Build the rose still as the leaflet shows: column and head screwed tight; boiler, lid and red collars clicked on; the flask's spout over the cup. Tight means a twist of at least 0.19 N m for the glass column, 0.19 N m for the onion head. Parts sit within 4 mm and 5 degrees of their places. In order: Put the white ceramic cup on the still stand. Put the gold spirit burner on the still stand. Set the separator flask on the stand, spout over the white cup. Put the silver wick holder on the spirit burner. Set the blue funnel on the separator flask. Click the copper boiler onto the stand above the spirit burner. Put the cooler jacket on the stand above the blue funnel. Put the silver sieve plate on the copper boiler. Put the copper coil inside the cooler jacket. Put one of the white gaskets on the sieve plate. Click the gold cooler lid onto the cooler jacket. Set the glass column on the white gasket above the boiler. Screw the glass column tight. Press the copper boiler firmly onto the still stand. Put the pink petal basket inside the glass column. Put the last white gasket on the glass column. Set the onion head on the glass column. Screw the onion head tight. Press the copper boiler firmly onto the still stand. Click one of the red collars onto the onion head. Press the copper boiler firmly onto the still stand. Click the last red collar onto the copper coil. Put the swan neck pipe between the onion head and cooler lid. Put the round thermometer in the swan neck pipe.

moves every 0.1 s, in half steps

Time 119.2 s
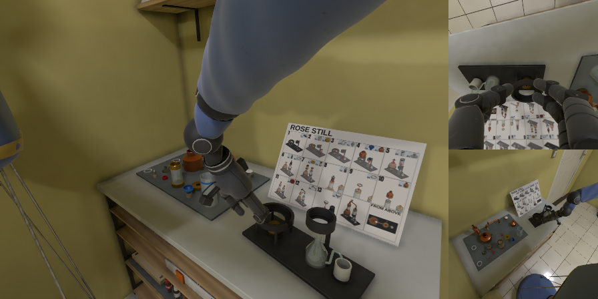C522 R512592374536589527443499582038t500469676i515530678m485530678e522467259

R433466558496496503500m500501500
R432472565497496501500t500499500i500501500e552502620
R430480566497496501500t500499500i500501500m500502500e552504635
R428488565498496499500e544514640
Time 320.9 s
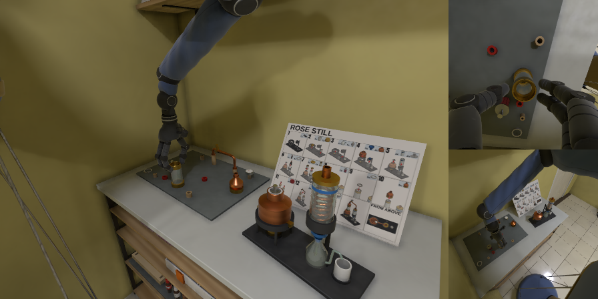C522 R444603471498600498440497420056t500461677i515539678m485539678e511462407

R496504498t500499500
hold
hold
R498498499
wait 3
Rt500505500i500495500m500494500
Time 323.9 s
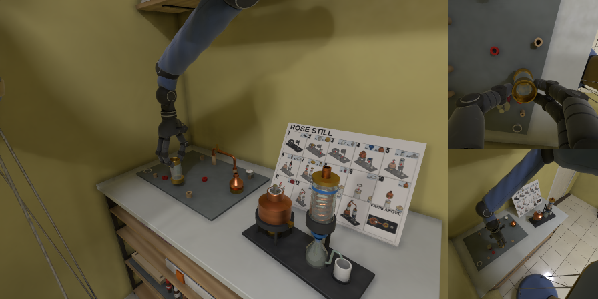C522 R445598471498600498440498420036t500470676i515529678m485528678e513458407

R503456495498494499500
R505446494498490499500
R511438492500486500500
R517434484500480500500
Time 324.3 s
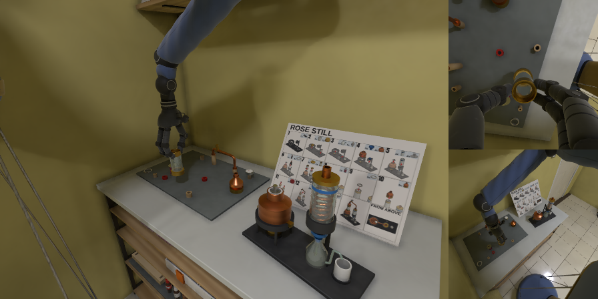C522 R447587470498600498446498416036t500470676i515529678m485528678e515451405

R524434478498476499500
R531438473498474499500e523444471
R536446469498472499500e528448461
R540456464499470502500e528458453
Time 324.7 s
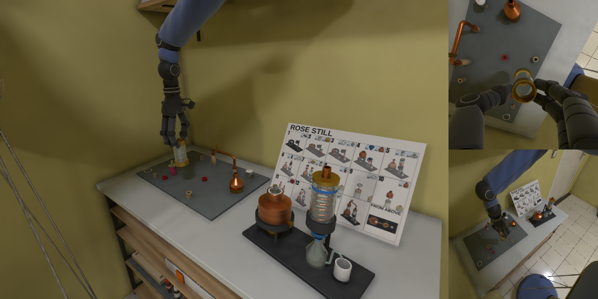C522 R454575464499600498463498407036t500470676i515529677m485528678e521439398

R541468462497470501500e528466452
R546472460500470500500e528468449
R549482455498470499500
R548476457500470500500
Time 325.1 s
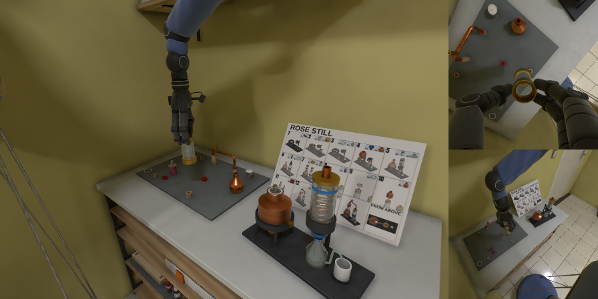C522 R464569456499600498485498401036t500470676i515529677m485528678e527431387

R545482455500468500500
R547482454498468499500
R548484452498470499500
R547484454500470500500e519476438
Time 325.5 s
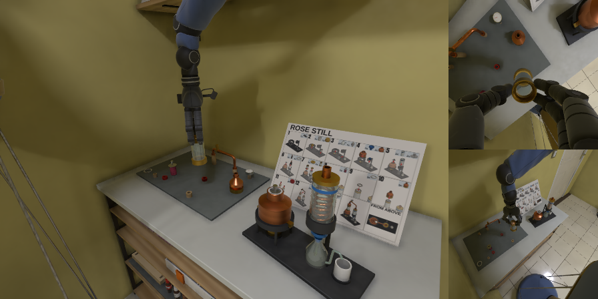C522 R475566446500600497508497400036t500470676i515529677m485528678e532427374

R545482458500470500500
R546480456498468499500
R546478456498468499500
R549480455498470499500
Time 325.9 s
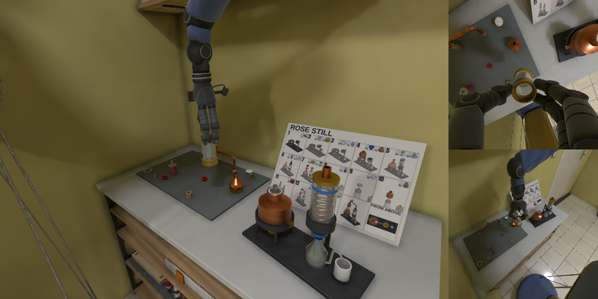C522 R485563436501600497532497405036t500470676i515529677m485528678e536422361

R551480456500470500500e514480431
R551480456500470500500e513490428
R550480458500470500500e514514418
R549482455498470499500e512518417
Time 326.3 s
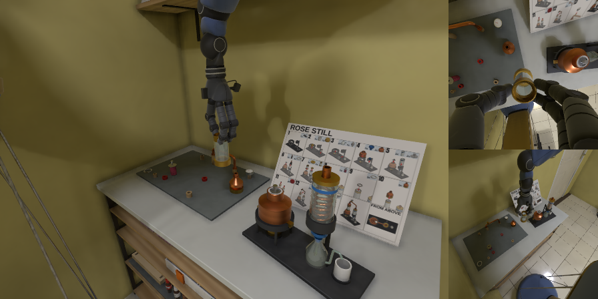C522 R496559427501600498552498415036t500470676i515529677m485528678e539420345

R547480454499470497500e508500426
R546480456501468498500e503490430
R548482457500468500500e501490431
R550484453498470499500e501494431
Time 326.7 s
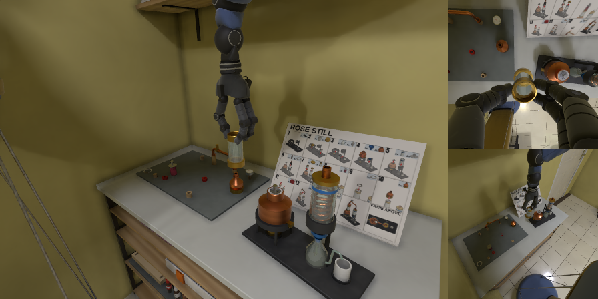C522 R507556417502600498571498429036t500470676i515529677m485528678e539419329

R551486451498470499500e500494428
R553490448500470500500e497506420
R553496442500470500500e495528411
R557494439499472497500e493526410
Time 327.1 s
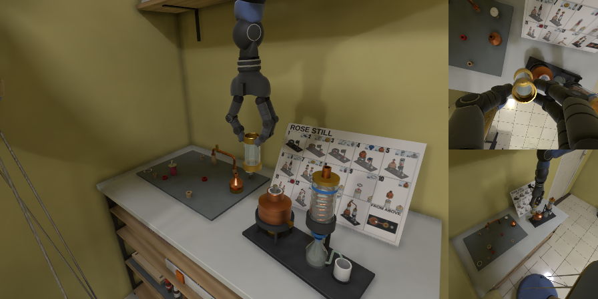C522 R519554406502600499585498447036t500470676i515528677m485528678e539421312

R553498442499474497500e491514424
R545502451498476499500e492508440
R533506461498482499500e493508452
R524512469498486499500e494508466
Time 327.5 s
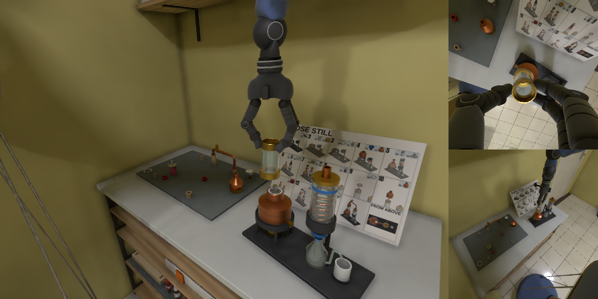C522 R530556395502600499593497462036t500470676i515528677m485528678e537423299

R516516481499492497500e497512479
R507518490501496498500e499510493
R499522497
R496522500500500500500
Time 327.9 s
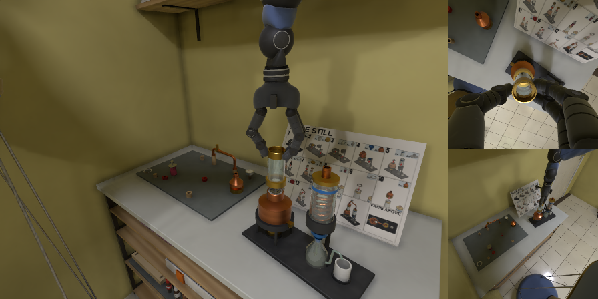C522 R532561392503600499594497466036t500470676i515528677m485528678e537425297

R496514500
R496510498
R496506498
hold
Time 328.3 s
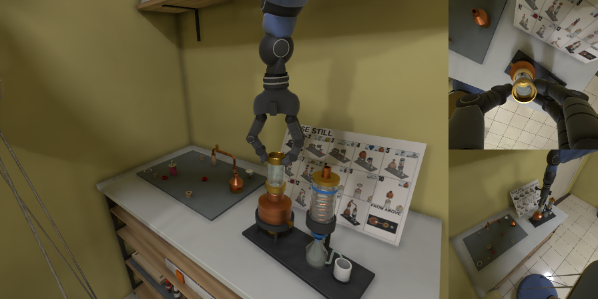C522 R532564392503600498594497466036t500470676i515528677m485528678e537426298

hold
hold
hold
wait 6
R497498501497500501500
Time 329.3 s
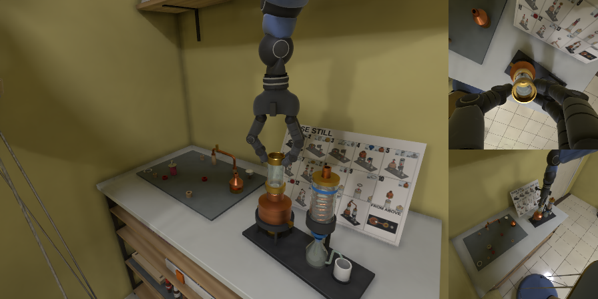C522 R532564392503600498594497466036t500470676i515528677m485528678e537426298

R497500501
R497502501
R498502499
R498500499
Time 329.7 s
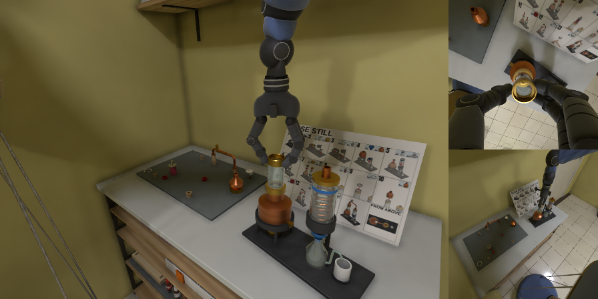C522 R532565392502600497594497466036t500470676i515528677m485528678e537426300

R496500500
R496502500
R497502501
R498500499
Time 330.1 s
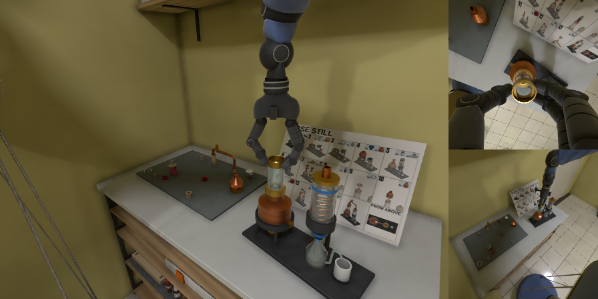C522 R532567392502600497594497466036t500470676i515528677m485528678e537427300

R496500498
R496502500
R497500501500500500500
R497496501
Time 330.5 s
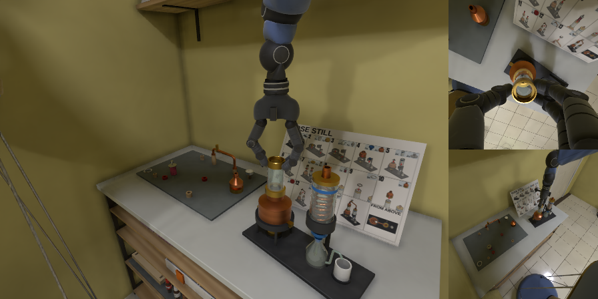C522 R532567392502600497594497466036t500470676i515528677m485528678e537427300

hold
hold
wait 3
R496496500500502500500
R497496501500514500500
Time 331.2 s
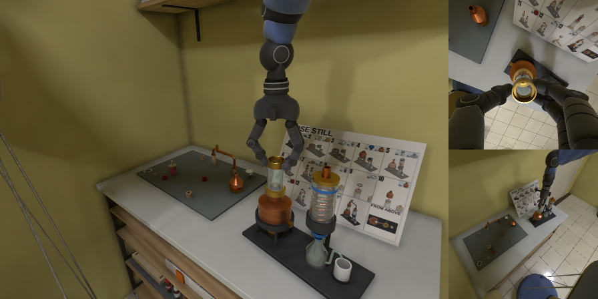C522 R532567392502600497593497465036t500470676i515528677m485528678e537427300

R497498501500526500500
R497498501500534500500
R496498500500536500500
R497498501500534500500
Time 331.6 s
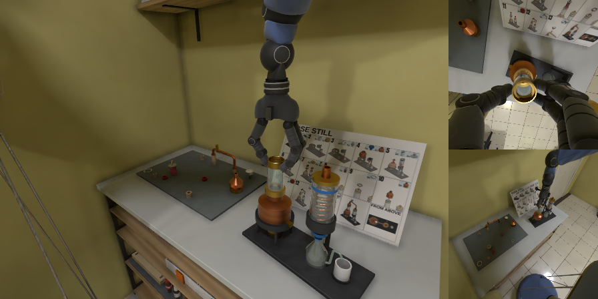C522 R532567392501600497582497443036t500470676i515528677m485528678e537428300

R497498501500534500500
R497498501500536500500
R497498501500534500500
R497498501500534500500
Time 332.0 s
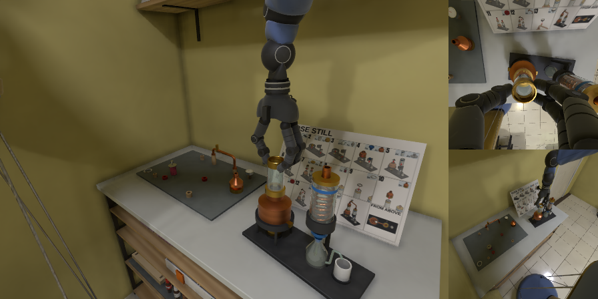C522 R532567393500600497565497424036t500470676i515528677m485528678e537430300

R497498501500534500500
R498498499500534500500
R498498499500536500500
R497498501500536500500
